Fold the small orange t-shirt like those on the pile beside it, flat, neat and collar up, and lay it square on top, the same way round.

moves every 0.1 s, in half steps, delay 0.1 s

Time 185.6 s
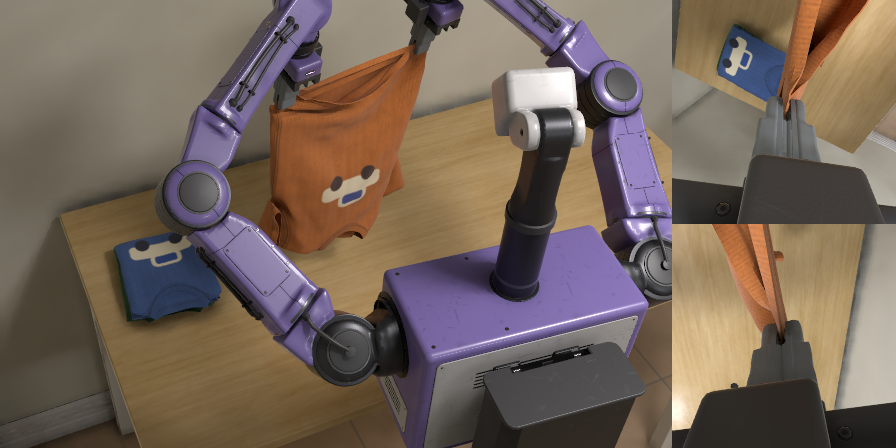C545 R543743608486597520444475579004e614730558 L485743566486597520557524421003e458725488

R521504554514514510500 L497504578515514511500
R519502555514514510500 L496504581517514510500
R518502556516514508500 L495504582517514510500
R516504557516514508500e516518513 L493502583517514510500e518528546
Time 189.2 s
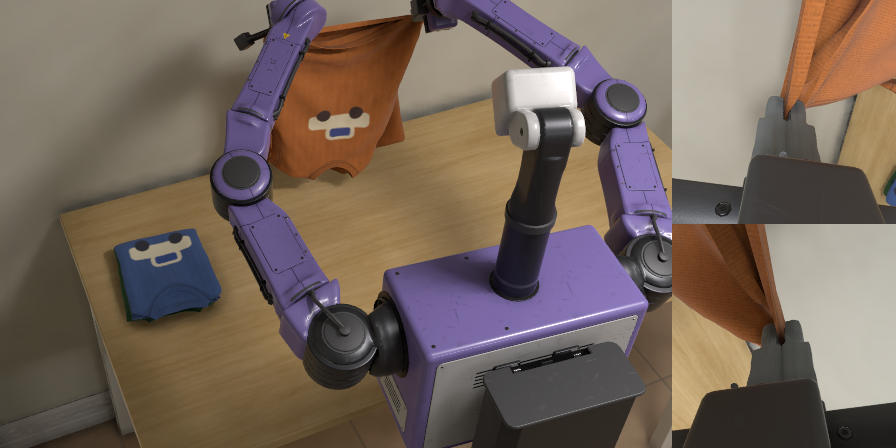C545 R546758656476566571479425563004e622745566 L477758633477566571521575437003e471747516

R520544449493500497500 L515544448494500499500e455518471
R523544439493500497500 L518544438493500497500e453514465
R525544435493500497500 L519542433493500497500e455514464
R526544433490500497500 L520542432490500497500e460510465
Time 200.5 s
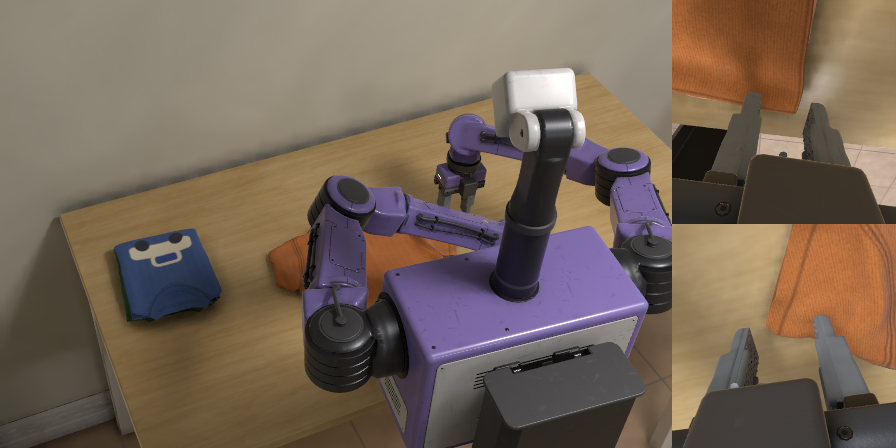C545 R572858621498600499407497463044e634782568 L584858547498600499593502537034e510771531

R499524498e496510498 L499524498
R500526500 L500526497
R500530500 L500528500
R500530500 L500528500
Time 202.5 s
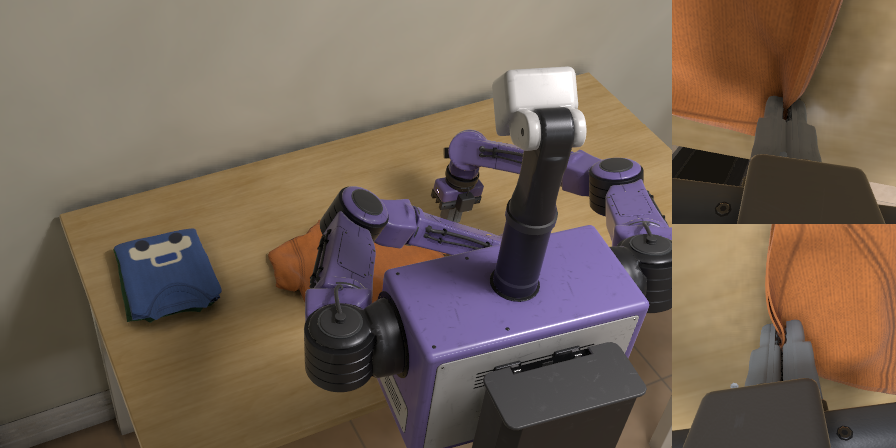C545 R570868620490599496408490463006e633787567 L582868546488599495592513537004e515776530

R499504498494500516500 Le517522496
R500504500495500511495 L496504501497500507500
hold
hold
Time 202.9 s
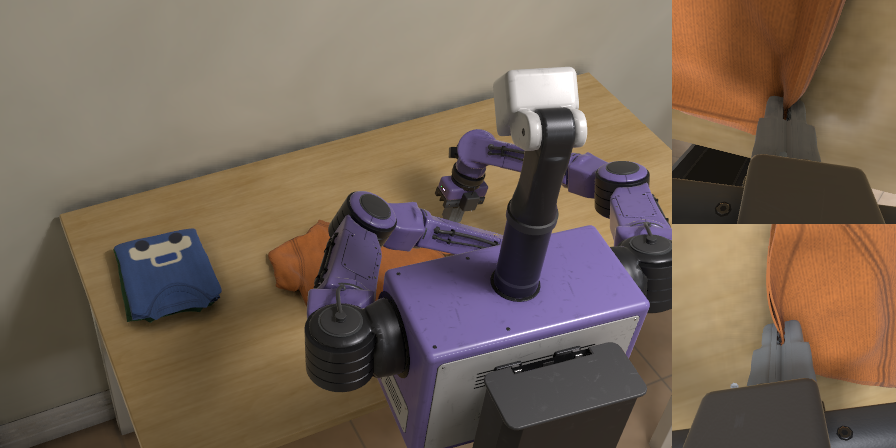C545 R570868620482598493409480463004e635788566 L581868546481598493591520536004e518778529

hold
Le497514500
Le488534496
L497506500e480560489
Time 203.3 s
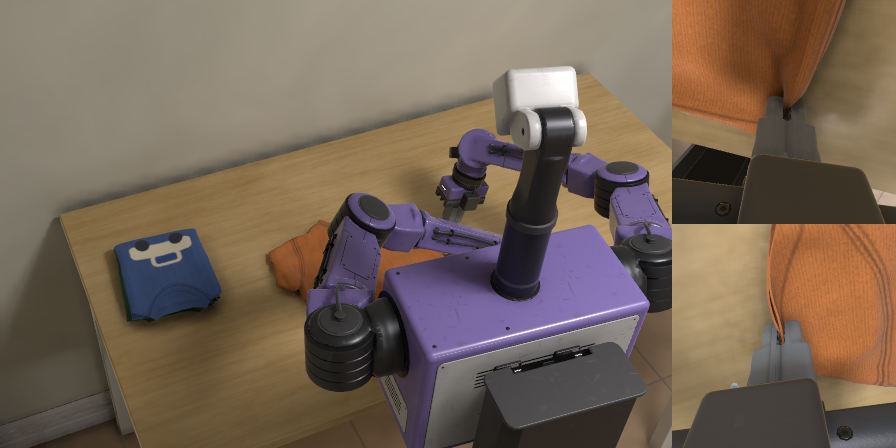C545 R570868620481598492409480463004e635788566 L581868546481598493591520537004e518779529

Le478578483
Le481586477
Le486588470
Le493584466
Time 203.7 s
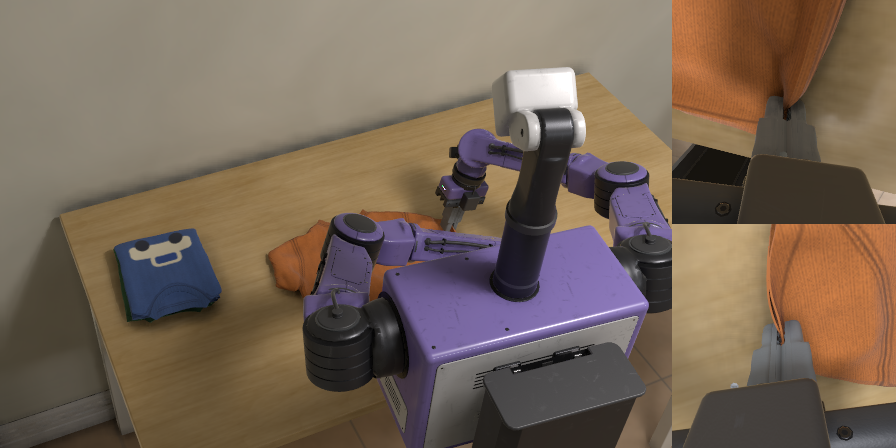C545 R570868620481598492409480463004e635788566 L581868546481598493591520536004e514790527

R501500502500500503500 L498502501500500503500e500560473
R505492504 L498498501498500504500
R509484506498500504500 L500496503497500507500
R512474506498500504500 L501492502497500507500
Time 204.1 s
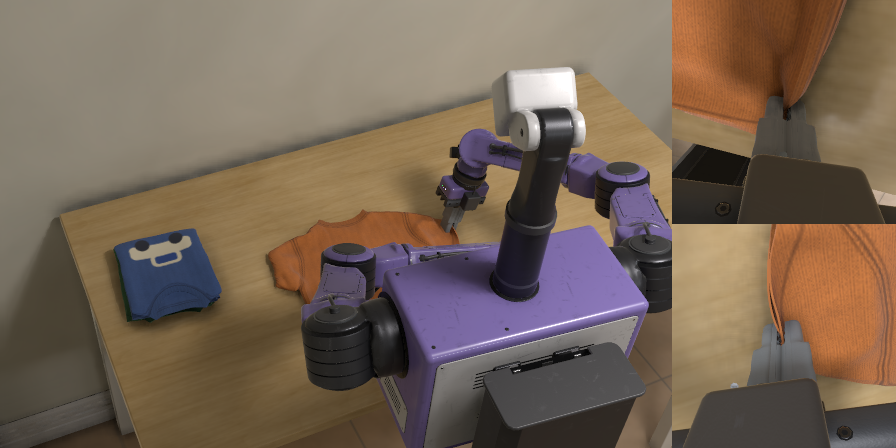C545 R570868620480598492409479463004e636788566 L581868546480598492591521536004e514800523

R512470506498500504500 L502488499496500508500
R511466505 L500488500496500508500
R506464505500500503500 L500486500497500510500
R503462505 L500486500497500510500
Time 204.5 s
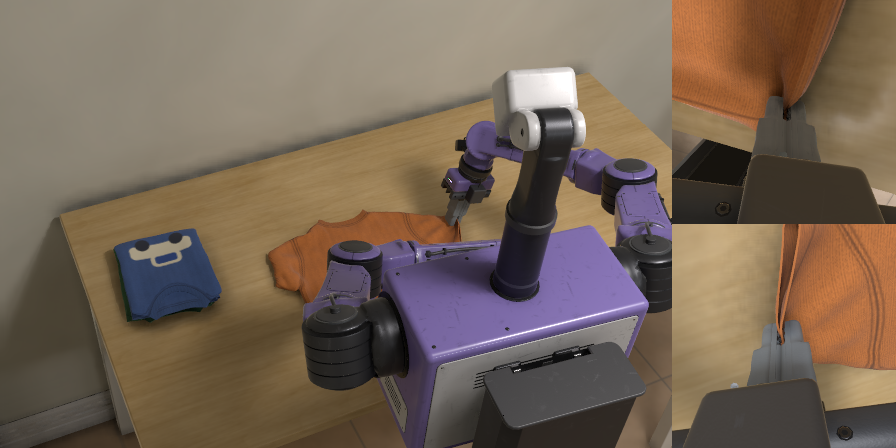C545 R572863621479597491410477464004e638786566 L581866546476597490590526536004e516799523

R501462502 L499486498497500510500
R498460501e509492499 L497486500497500510500
R497462500e506492501 L496488498497500510500
R496466501 L496488498496500508500
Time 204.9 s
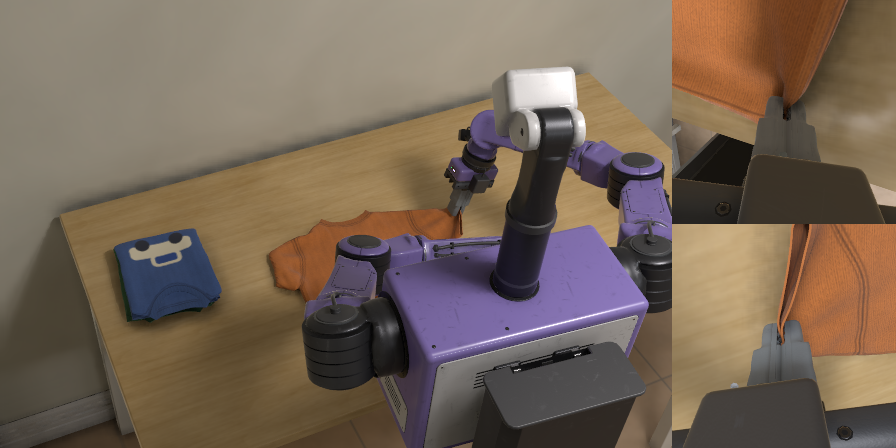C545 R573856622478597492410476464004e641783567 L581864546471595488588532535004e520796524

R496470501 L496490498496500508500
R494474499 L494492499497500507500
R494482499
L497498500
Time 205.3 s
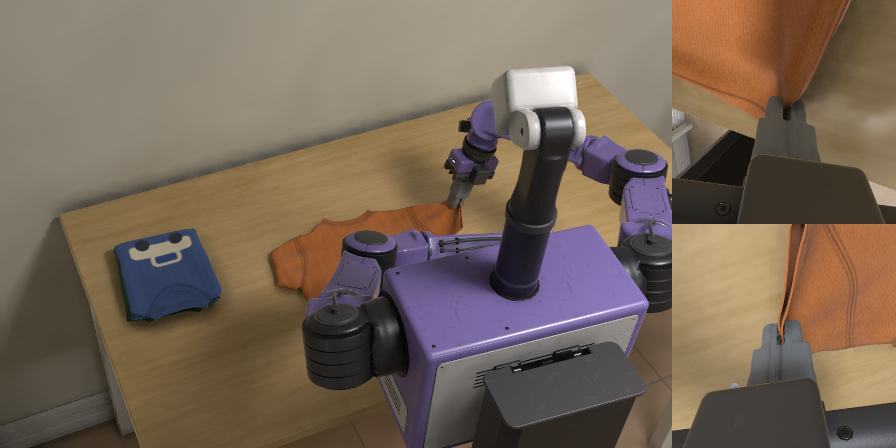C545 R572851622478597491410476464004e641781567 L580862546466593486586537535004e522794524

hold
hold
hold
R495492496 L499498498
R489484495502500499500 L499496498500500497500
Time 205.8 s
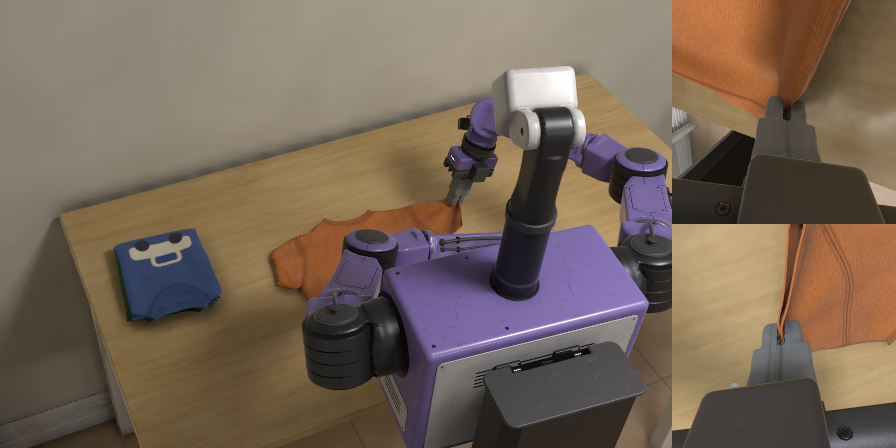C545 R572850622478597491410476464004e641781567 L580861546465593486586537535004e522794525

R485476493 L496494498501500494500
R483474493502500496500 L496494498503500493500
R477474492502500496500 L493494497504500492500
R474474491504500495500 L496492498503500490500
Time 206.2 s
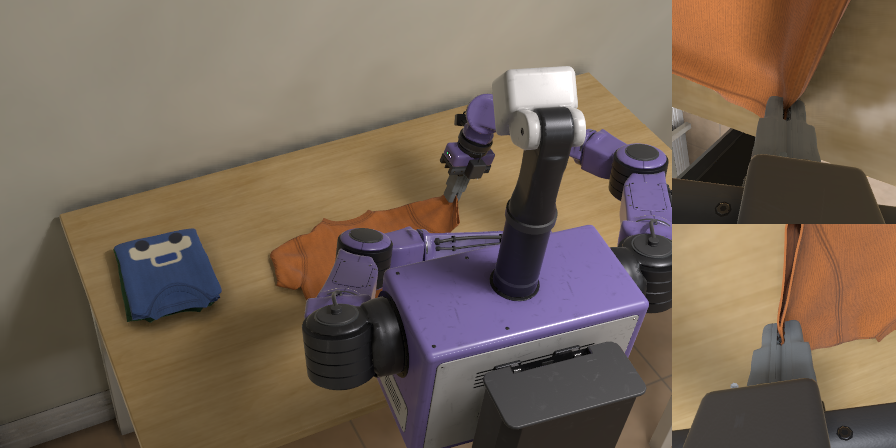C545 R569846621479597492410478464004e641779568 L580861545468594487587534535004e520794525

R473474490505500494500 L493492497503500490500
R472472488505500494500 L493492497505500489500
R468474486507500493500 L492494496506500488500
R465476485507500493500 L492494496505500487500
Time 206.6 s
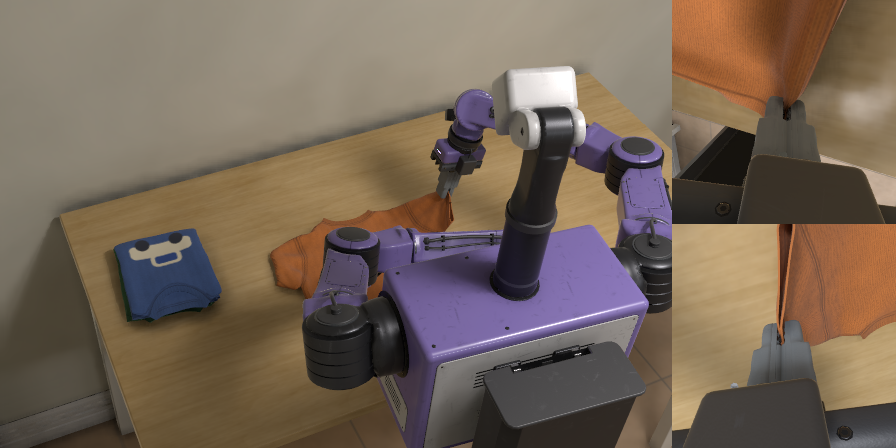C545 R564841619483598495409482463004e638776568 L579859545474596490589528536004e514794526

R462480485507500490500e475486503 L489494495506500484500
R460480485509502489500e465488505 L488494496506500484500
R456480482511502487500e462488505 L487494495506500481500e444516491
R451482479512500486500 L487494495508500480500e441520486
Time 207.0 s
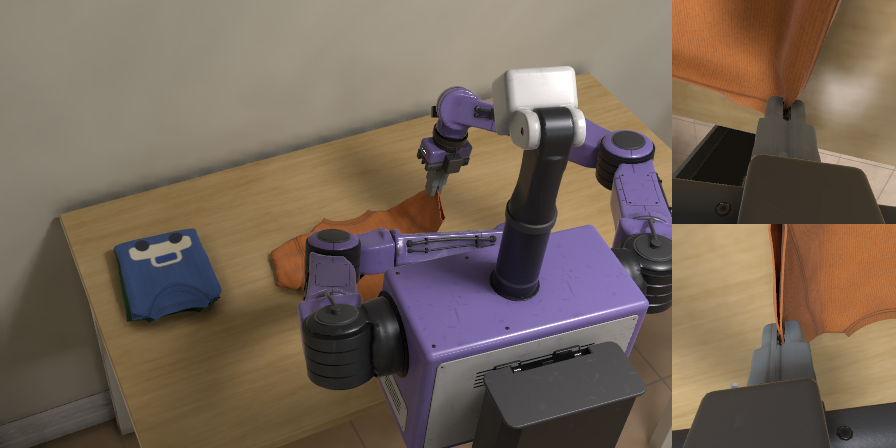C545 R558837617489599500408489463004e634773569 L577858544483598493591518537004e507795525

R449484477513500484500 L485494493510498476500e436526482
R447486477514500482500 L484494494511500475500e431526475
R445492478514500482500 L483496493512500472500e428530468
R445498478516500484500 L484500492512500469500
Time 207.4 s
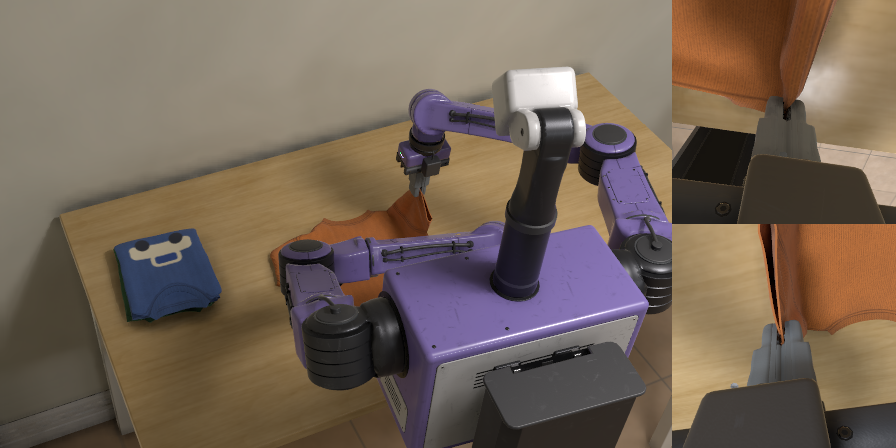C545 R549835613498600508407501463004e625770570 L574857543498600499593503537003e496799522

R445506478514500485500 L485502493513500466500
R445512478514498485500 L485504493515500462500
R445520478514498485500 L485504493515500460500e421542431
R446524479515498487500 L484504494515500460500e424542424
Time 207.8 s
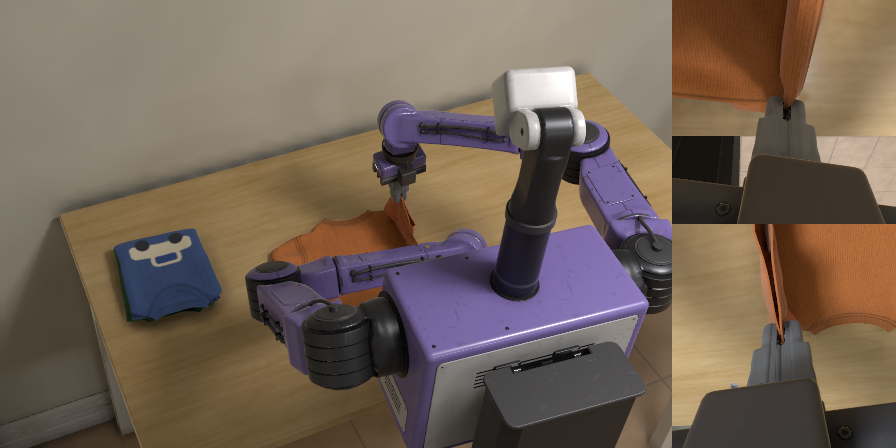C545 R539836609507598516408513463004e614768569 L572857542518598507591480537003e483804515

R452528480515498487500 L485504493515500462500e434536424
R456528482515498487500 L487506495514500468500e443528430
R461530483514498488500 L490506497514500471500
R464530484514498488500 L490508497512500472500
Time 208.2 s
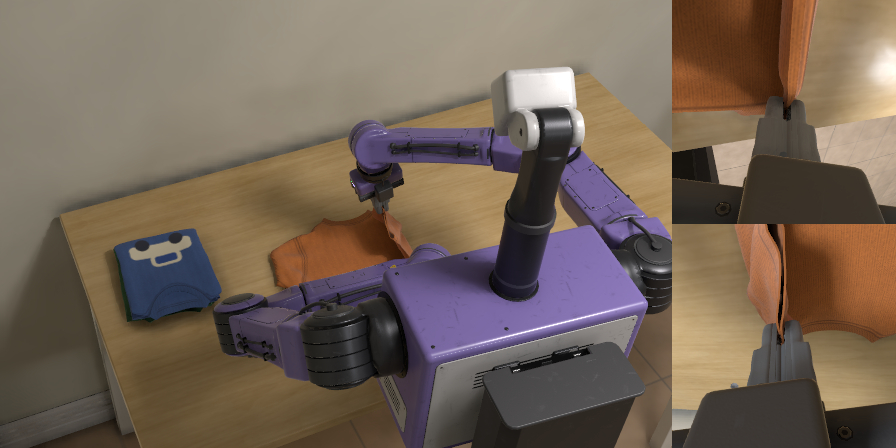C545 R531841606515596525410524463004e602770566 L569858541539591516584458534003e471811502

R468532486511498487500 L493508497510500473500
R471534486511498487500 L493508497508500477500
R475534489510498490500 L493508497508500480500
R479534491509498491500 L493508497507500483500
